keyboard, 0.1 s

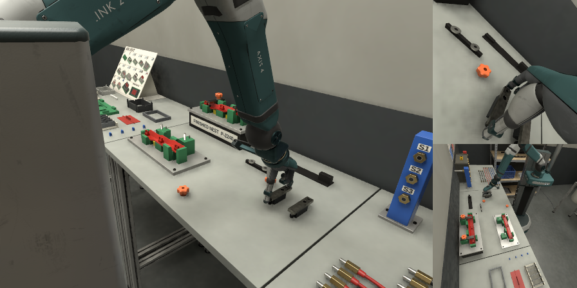R 184 427 632, 0 100 1, 77 0 64, 58, tips 15 -3 125, 15 95 127, 6 45 63. Base. Camera 445, 1 42 91, 100 -3 0

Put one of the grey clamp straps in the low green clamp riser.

> r4 x15
